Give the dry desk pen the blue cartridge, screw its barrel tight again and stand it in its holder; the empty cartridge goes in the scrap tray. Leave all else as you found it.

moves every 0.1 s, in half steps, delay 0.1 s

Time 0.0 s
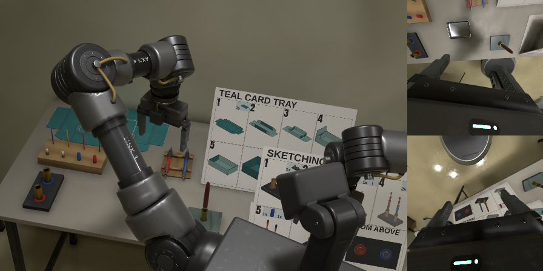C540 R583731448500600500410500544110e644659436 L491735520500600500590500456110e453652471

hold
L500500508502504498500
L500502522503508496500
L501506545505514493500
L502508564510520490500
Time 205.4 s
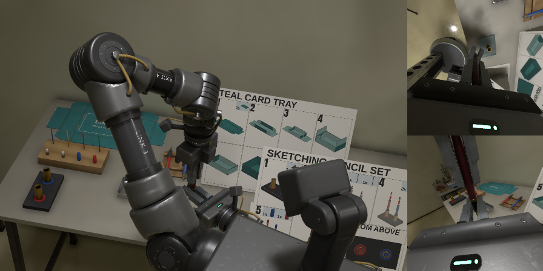C540 R508756501428500570570501572010e620770439 L513745497500600499575501566013e462646472

L500500498500580500497
L500498500500550500500
hold
L500500500
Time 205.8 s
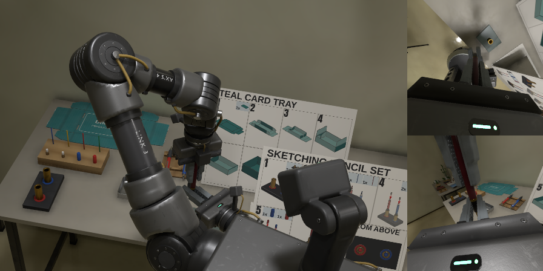C540 R508756501428500570570501572010e620770439 L513745497500600499591501541013e462646472

hold
L500500500500500500514
L500498500500500500509
hold
hold
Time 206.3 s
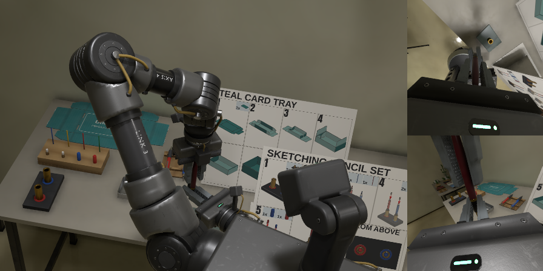C540 R508756501428500570570501572010e620770439 L513745497500600499591501541026e462646472

hold
hold
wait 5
L500500498500492500500
L500500498500470500500
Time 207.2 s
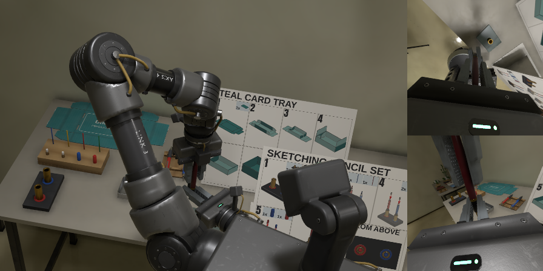C540 R508756501428500570570501572010e620771439 L513745497500600499590501543022e462646472

L500500500500446500500
L502500500500434500500
L502500500500432500500
L500500498502432500500
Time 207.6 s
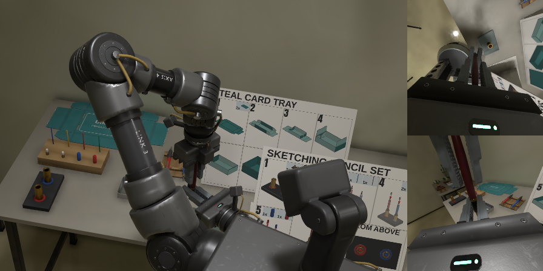C540 R508756501428500570570501572010e620771439 L513745497500600499562501578022e462646472

L500500498502432500500
L500500500500432500500
L502500500500432500500
L502500500500432500500
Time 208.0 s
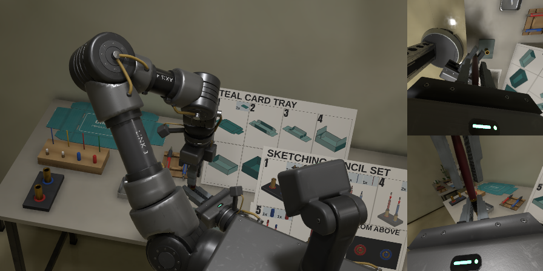C540 R508756501428500570570501572010e620771439 L513745497500600499526501597022e462646472

L500498500500432500500
L500498500500432500500
L500500498500432500500
L500500498500432502500
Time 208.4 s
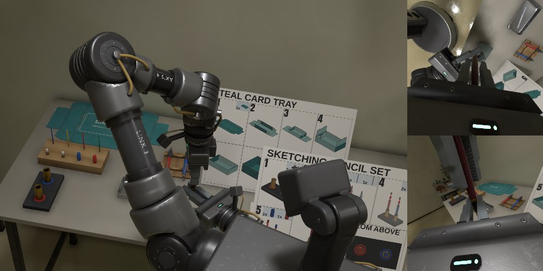C540 R508756501428500570570501572010e620771439 L513745497500600500480501598022e463645471

L500500498500432502500
L500500500502430500500
L500500500502432500500
L498500500500432500500
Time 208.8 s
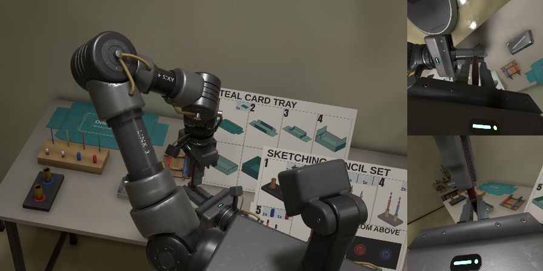C540 R508756501428500570570501572010e620771439 L513745497500600500434500575022e463645471

L500498500500432500500
L500498500500432500500
L500498500502432502500
L500500498500432502500
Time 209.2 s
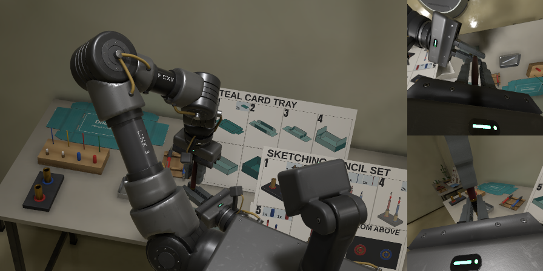C540 R508756501428500570570501572010e620771439 L512745497499600500407499537022e464644471

L500500498500432500500
L500500500500432500500
L500500500502432500500
L502500500502432500500
